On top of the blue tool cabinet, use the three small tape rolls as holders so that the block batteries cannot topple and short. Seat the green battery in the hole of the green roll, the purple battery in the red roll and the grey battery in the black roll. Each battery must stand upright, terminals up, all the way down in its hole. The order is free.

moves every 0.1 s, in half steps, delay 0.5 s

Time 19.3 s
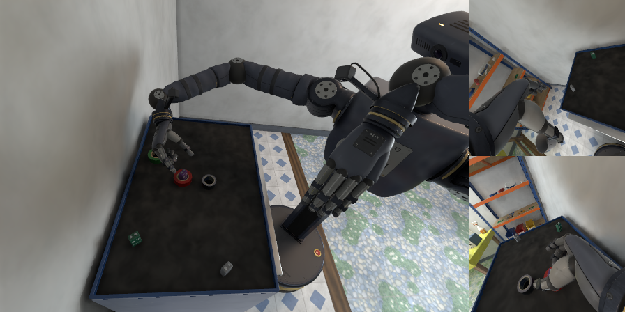C547 R483630360573556460452500412070t515496625i518599626m504564616r489549606l479539585e523590445 L561575310500600500566500575096t515512623i521394624m504394625r487393622l472396602e644522281

R500498500t500512501i500484501m500489499r500491499l501489504
R501496498t500516501i500485501m500489500r500490499l500492503
R505496489502494505500i500488500m500488500r500490499l500493501
R512496475505488509500t500510500i500489500m500488500r500488500
R529498445507476517500t500510500i500495500m500488500r500489500
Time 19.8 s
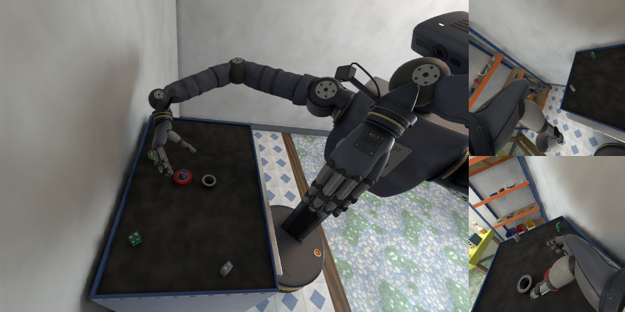C547 R483630360573556460452500412096t515489623i521604625m504604626r487603622l473597606e523590445 L561575310500600500566500575096t515512623i521394624m504394625r487393622l472396602e644522281

R544496419510464525500t500505500i500495500m500495500r500495500
R553496404511456532500t500504500m500497500r500497500
R558496399509454536500t500499500i500499500
R561496398504454538500t500506500i500497500m500497500
R562498399501452538500t500503500i500499500m500499500
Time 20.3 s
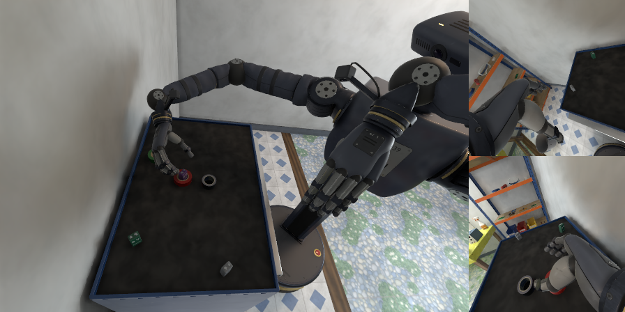C547 R486629355572562468460500408060t515508625i521582625m504583625r487584622l472583610e521592442 L561575310500600500566500575096t515512623i521394624m504394625r487393622l472396602e644522281

R558500404500452538500t500506500i500496500m500498500
R555500405495452538500t500499500i500501500m500501500
R559498406491452538500t500499500e492494412
R563496406489452537500
R566494405485452535500
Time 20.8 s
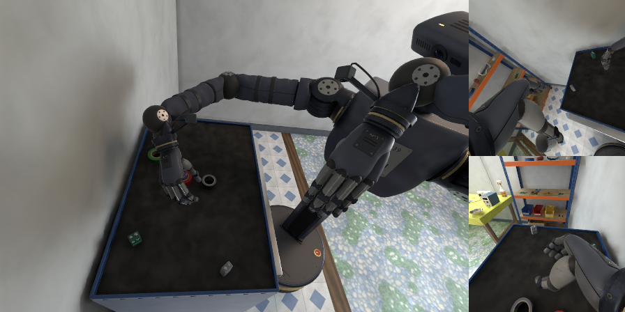C547 R501630330554584501502500400050t515514625i521579625m504579625r487581622l472582610e514596420 L561575310500600500566500575096t515512623i521394624m504394625r487393622l472396602e644522281

R564496404482454532500
R558498413482458529500
R547504425482464523500e514496435
R530522452486476515500
R513536477492486507500
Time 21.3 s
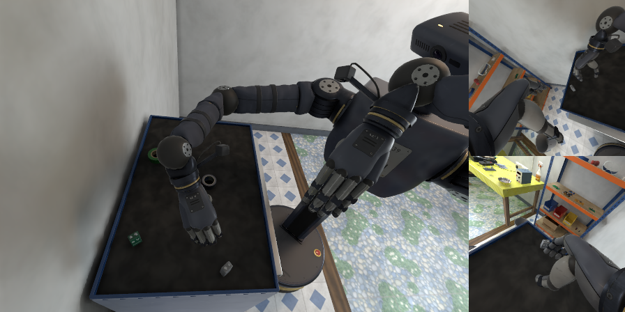C547 R515630305520597510545500411051t515514625i521580625m504580625r487581622l472582610e512595395 L561575310500600500566500575096t515512623i521394624m504394625r487393622l472396602e644522281

R503534495
R498522499
hold
hold
hold
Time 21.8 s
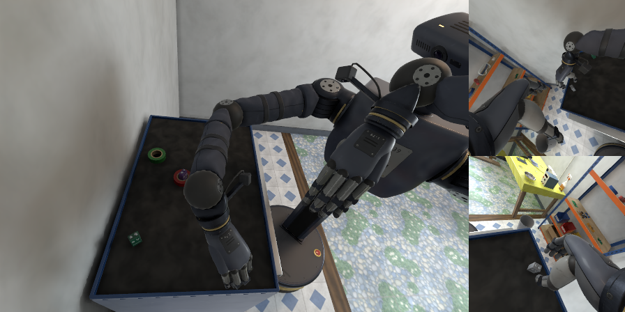C547 R525634288500600500568500427051t515514625i521580625m504580625r487581622l472583610e515596381 L562575310500600500566500575096t515512623i521394624m504394625r487393622l472396602e644522281

hold
R500506500t500504500i500496500m500496500r500496500l500498500
R500514500499502502500t500509500i500491500m500491500r500491500l500493500
R502524501t500512500i500488500m500488500r500488500l500490500
R501530503500502500500t500511500i500487500m500488500r500488500l500490500
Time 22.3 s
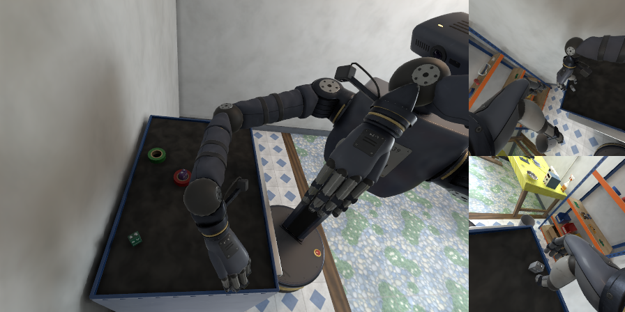C547 R525637288500600500569500427051t515514625i521580625m504580625r487581622l472583610e516598380 L562575310500600500566500575096t515512623i521394624m504394625r487393622l472396602e644522281

R499530502t500504500i500498500m500496500r500493500l500492500
R497524501t500505499i500497499m500498499r500494500l500492500
R500514500t500502500i500496500m500497500r500497500l500497500
R500506500t500504500i500495500m500495500r500495500l500494499
Rt500503500i500496500r500495500l500494499
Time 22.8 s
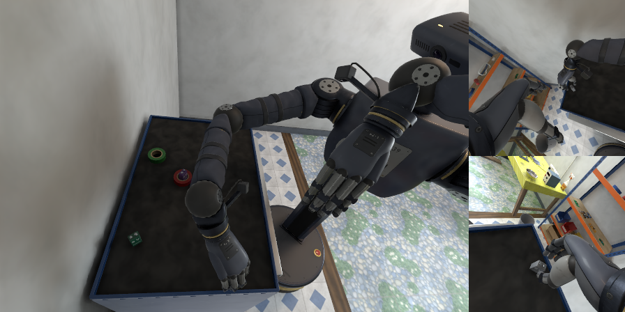C547 R525641288500600500568500426029t515524625i521568626m504569625r487569622l472573610e516600381 L561575310500600500566500575096t515512623i521394624m504394625r487393622l472396602e644522281

Rt500504500i500495500m500495500r500495500
R500496500t500504500i500495500m500495500r500495500l500495500
R500492500t500504500i500495500m500495500r500495500l500496500
R500480500i500498499m500499499
R503470499t501512497i500495498m500498499
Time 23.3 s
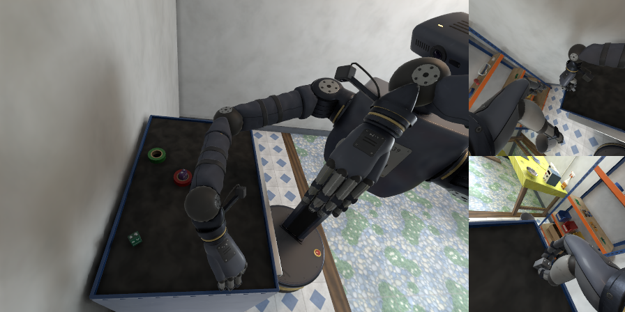C547 R524645288500600500567500426018t515530624i521563625m504563625r487561622l472563609e517602381 L561575310500600500566500575096t515512623i521394624m504394625r487393622l472396602e644522281

R503460499t502519494i499492497m500497498
R503454499t502521492i499490496m500495497
R501460498t502520493i499487496m500492497r500498500l501498500
R500474500
R498486499e498486499
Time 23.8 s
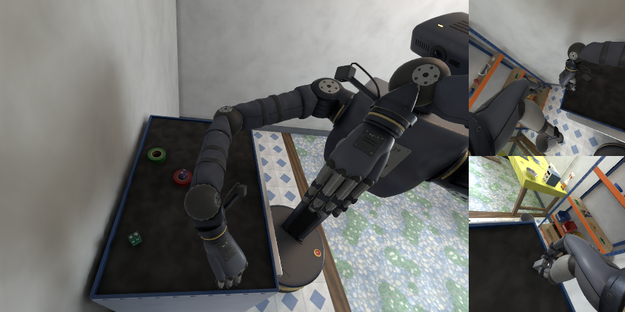C547 R525640288500600500567500426013t515532625i521560625m504560626r487555622l472557609e516600381 L561575310500600500566500575096t515512623i521394624m504394625r487393622l472396602e644522281

hold
R500500500
hold
hold
hold
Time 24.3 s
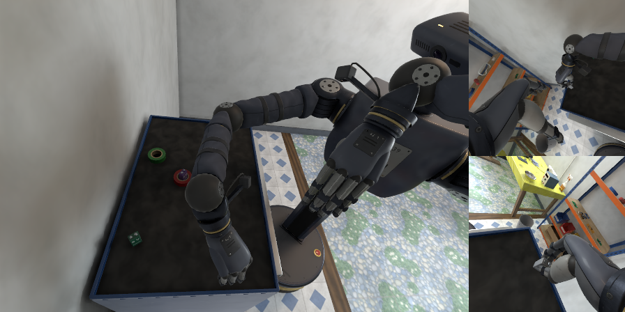C547 R525633288500600500567500426011t515534624i521560626m503560626r487553622l473556609e516596381 L561575310500600500566500575096t515512623i521394624m504394625r487393622l472396602e644522281

R500494500
R498490504
R496488518501504498500
R490490539502506496500
R480494573503512495500
R473496602504518491500t500519493
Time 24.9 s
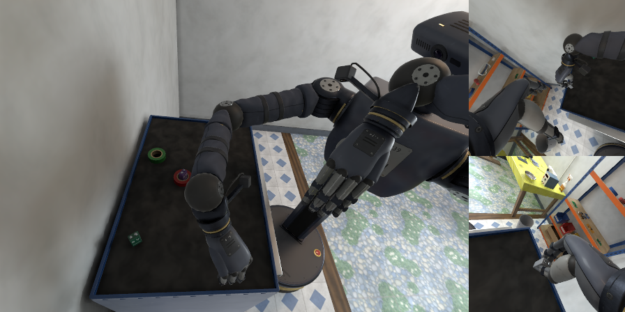C547 R525632288500600500567500426011t515534624i521560626m503560626r487553622l473555609e515596381 L561575310500600500566500575096t515512623i521394624m504394625r487393622l472396602e644522281

R469500618505520489500
R470502621505520489500e498492623
R467506618505522489500
R462506615505522489500
R462504619503522488500
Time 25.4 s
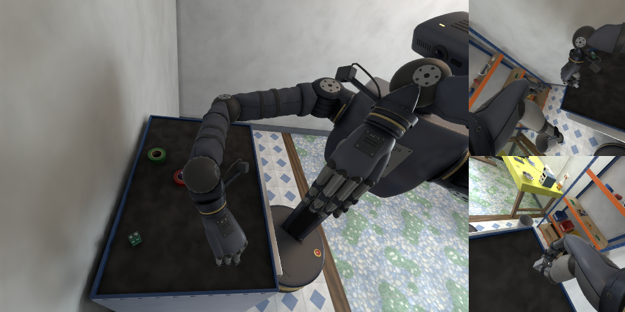C547 R521630302504600502561499421011t515534624i521560626m503560626r487553622l473555609e513596395 L561575309500600500566500575096t515512623i521394624m504394625r487393622l472396602e644522281

R465500623503522488500
R466498615503520488500
R472500600503516490500
R481512566501510494500
R491524536502506496500
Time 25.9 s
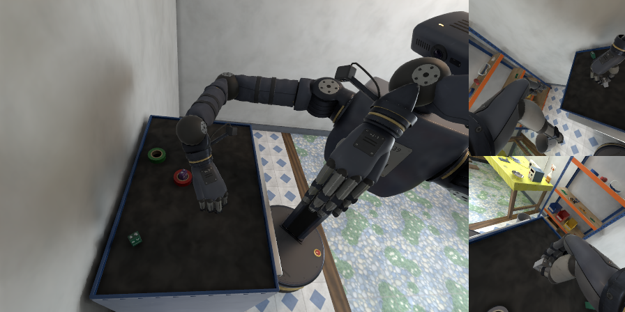C547 R512632334514599503543497410011t515534624i521560626m503560626r487553622l473555609e515593427 L561575310500600500566500575096t515512623i521394624m504394625r487393622l472396602e644522281

R497526514
R498518504
R499510502
hold
hold
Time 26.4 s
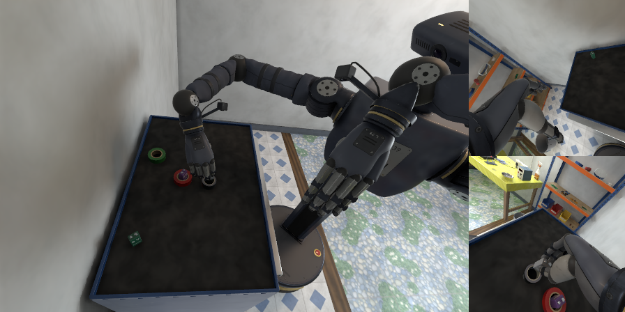C547 R506634356522598502531495405011t515534624i521560626m503560626r487553622l473555609e523587446 L562575310500600500566500575096t515512623i521394624m504394625r487393622l472396602e644522281

R501498498
hold
hold
hold
R501498498
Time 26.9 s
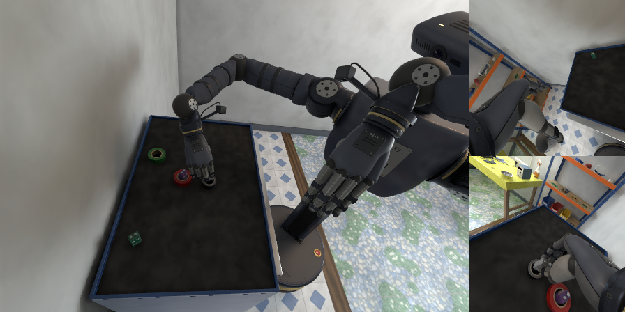C547 R506636357522598502531495405011t514534624i521560626m503560626r487553622l473555609e523587446 L561575310500600500566500575096t515512623i521394624m504394625r487393622l472396602e644522281

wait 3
R501504503
R503510504
R499512502
R496514498
R504516500497500510500
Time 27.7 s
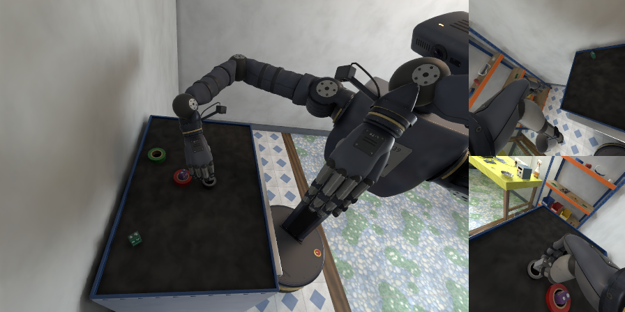C547 R506636356522598502531495405011t514534624i521560626m503560626r487553622l473555609e523587446 L561575310500600500566500575096t515512623i521394624m504394625r487393622l472396602e644522281

R513518504495500520500
R516518508493500523500
R515518505491500522500
R510514503494500517500
R504510502497500510500
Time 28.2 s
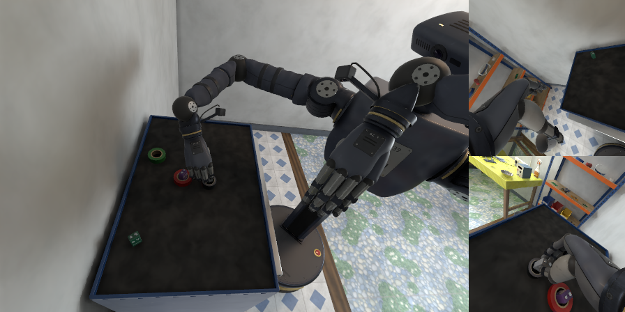C547 R506640357519598502531496405011t514534624i521560626m503560626r487553622l473555609e523588447 L561575310500600500566500575096t515512623i521394624m504394625r487393622l472396602e644522281

R500504500t502518494i499486495m501492496
hold
hold
hold
hold
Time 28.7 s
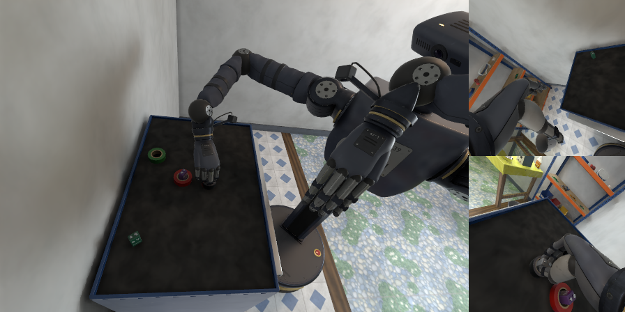C547 R508644358502600497531496405011t514534624i521560626m503560626r487553622l473555609e527584452 L562575310500600500566500575096t515512623i521394624m504394625r487393622l472396602e644522281

R501502498t501514496i500490497m501494498
R499502497t500505499i500497499m500498499
Rt500499500i500501500m500501500r500501500l500501500
R499496502t500498500i500502500m500502500r500503500l500502500
R500486500t500497500i500503500m500503500r500504500l500504500
R500472500t500496500i500504500m500504500r500505500l500505500
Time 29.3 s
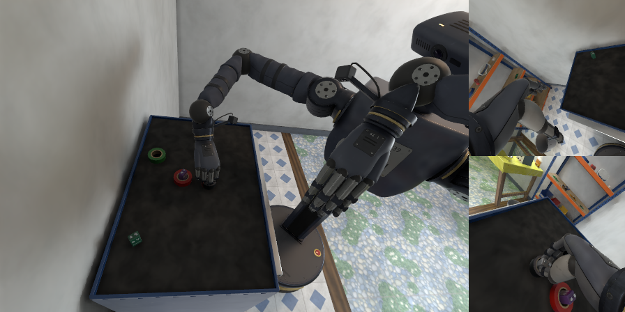C547 R508644357502600497532496405012t515533625i521560626m504560626r487553622l473555609e527584452 L561575310500600500566500575096t515512623i521394624m504394625r487393622l472396602e644522281

R503444499t500490500i500512500m500511500r500516500l500513501
R499424497499498502500t500484500i500518500m500516500r500520500l500517501
R486436482498496504500i500514499
R470464465499494506500m500508499r500511500l500513500
R451490441497488510500m500503500r500506500l500509499
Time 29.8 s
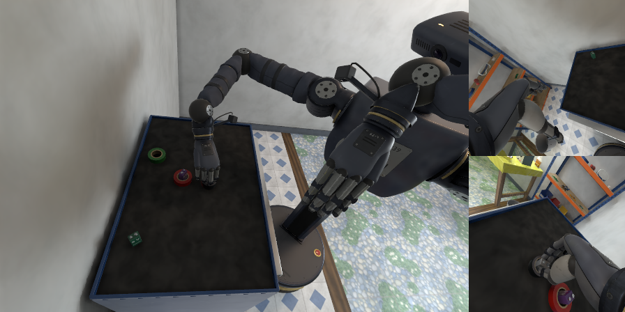C547 R508642357502600497532496405019t515529625i521563626m504563626r487557622l473559609e527583453 L561575310500600500566500575096t515512623i521394624m504394625r487393622l472396602e644522281

R434502421496484513500r500504500e454536416
R426506410496484518500m500501500
R422500409495484520500
R424500410493482519500
R422498409493482519500
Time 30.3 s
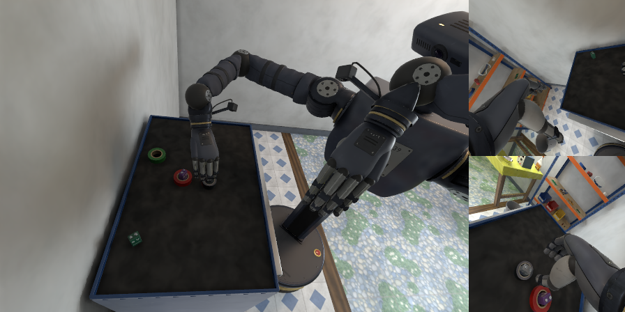C547 R502629350498600495537496407051t514514625i521580625m504580625r487579622l473580610e523587446 L562575310500600500566500575096t515512623i521394624m504394625r487393622l472396602e644522281

R420502403491482518500
R420504399491482518500e491496367
R427504409492484516500
R439504424492486516500
R461518452495492511500
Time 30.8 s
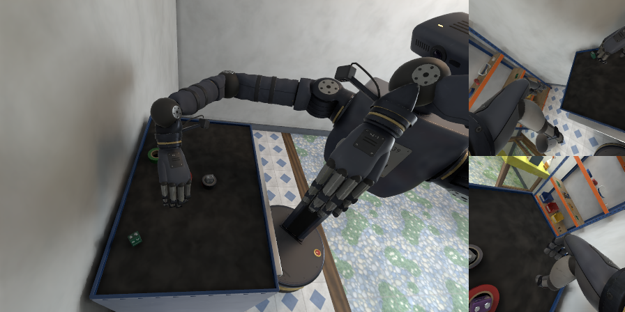C547 R481629326484598488552498414052t515513625i521580625m504580625r487581622l473583609e513594417 L562575310500600500566500575096t515512623i521394624m504394625r487393622l472396602e644522281

R478530476497496507500
R489528495
R495518502
hold
hold
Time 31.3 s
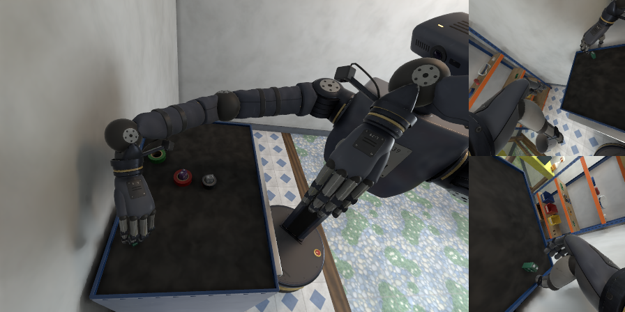C547 R464631304475595479563500422052t515513625i521580625m504581625r487581622l473583609e514592385 L561575309500600500566500575096t515512623i521394624m504394625r487393622l472396602e644522281

hold
hold
hold
hold
R501502503
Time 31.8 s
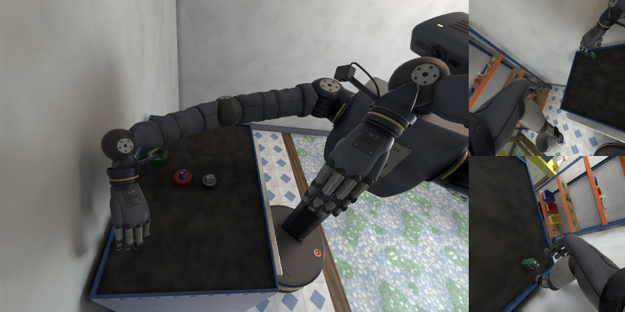C547 R462635304473594478563500423052t515513625i521580625m504581625r487581622l473583609e514593383 L561575310500600500566500575096t515512623i521394624m504394625r487393622l472396602e644522281

hold
hold
hold
R500508500t500506499i500495500m500495500r500495500l500494500
R500518500t500510499i500491500m500491500r500491500l500490500
R501530498500502500500t500512500i500488500m500488500r500488500l500487500
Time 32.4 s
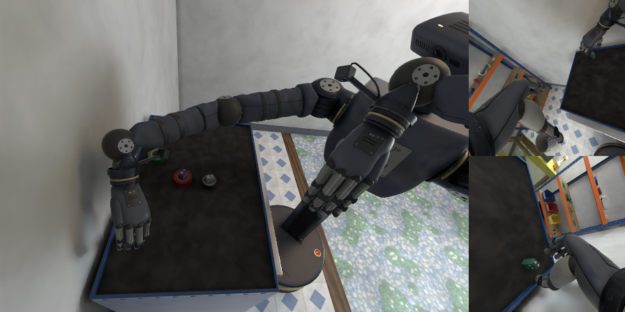C547 R462636304473594478563500423052t515513625i521580625m504581625r487581622l473583609e514594384 L561575310500600500566500575096t515512623i521394624m504394625r487393622l472396602e644522281

R501534498t500511500i500488500m500488500r500488500l500488500
R501534498t500509500i500494500m500495500r500495500l500495500
R500528500t500503500i500495500m500495500r500494500l500495500
R500518500t500503500i500495500m500495500r500495500l500495500
Rt500503500r500494500
R500502500t500504500i500495500m500495500r500494500l500495500
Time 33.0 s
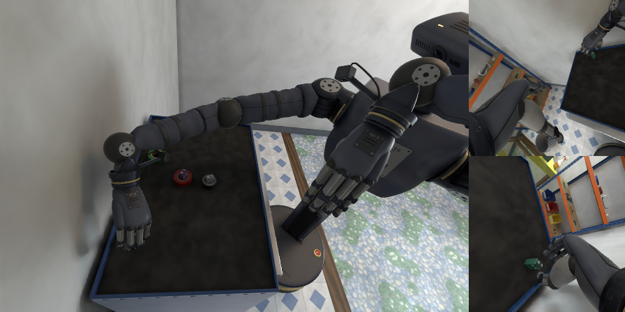C547 R462641304473594479562500422028t515525624i521568625m504569625r487569622l472570609e515596384 L561575310500600500566500575096t515512623i521394624m504394625r487393622l472396602e644522281

Rt500504500i500495500m500495500r500494500l500495500
R499498502t500499500i501500500m500495500r500494500l500495500
R499494502t501507498i500497499m500499499r500497500
R500482500t502516495i500494497m500498498
R501466498t502522492i499490496m501497497
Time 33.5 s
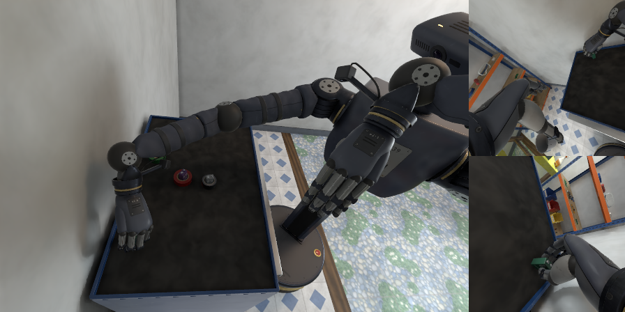C547 R462646304473594479562500422016t515530624i521561625m504562625r487561622l472563609e515598383 L561575310500600500566500575096t515512623i521394624m504394625r487393622l472396602e644522281

R501454498t502519493
R501452498t501518494i499488496m501493497r500499500l500499500
R502462501t501517495
R501476503
hold
